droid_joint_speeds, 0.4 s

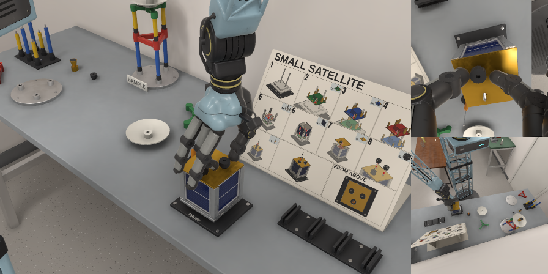R joints 74 68 29 122 76 -28 76, 394 -341 157, 0 0 -100, -84 54 0, 29, tips 0 -27 175, 30 100 175, 0 25 178, -30 95 176. Torso joints 857. Base. Camera -328 -623 774, 74 33 -59, 41 -91 0

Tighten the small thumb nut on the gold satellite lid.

[-0.29, -0.14, -0.31, 0.00, 0.00, 0.32, -1.53, 0.80, 0.000, -0.002, 0.000, 0.000, 0.038, -0.025, 0.000, -0.003, 0.000, 0.000, 0.055, -0.033, 0.003, 0.000, 0.000, 0.000]
